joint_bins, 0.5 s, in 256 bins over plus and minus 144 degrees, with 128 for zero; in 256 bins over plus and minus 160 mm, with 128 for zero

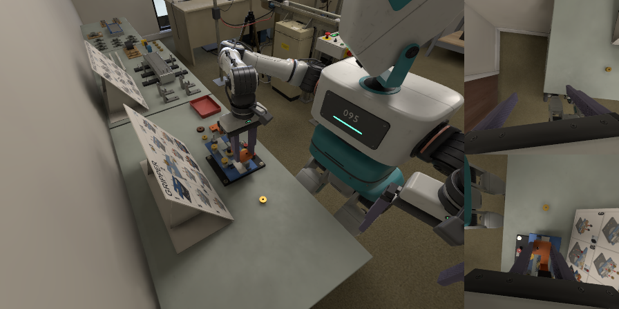R joints 109 37 -87 103 109 -101 -19, 420 -143 129, 0 0 -100, 100 -3 0, 44. L joints 136 62 -100 112 -58 110 -113, 346 293 207, 0 0 -100, 23 -97 0, 128. Torso joints 264. Base. Camera 684 266 651, -32 -60 -73, -85 52 -5

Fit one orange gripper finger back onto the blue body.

127 129 127 129 127 129 128 67 128 128 128 128 128 128 128 255 128 128 128 128
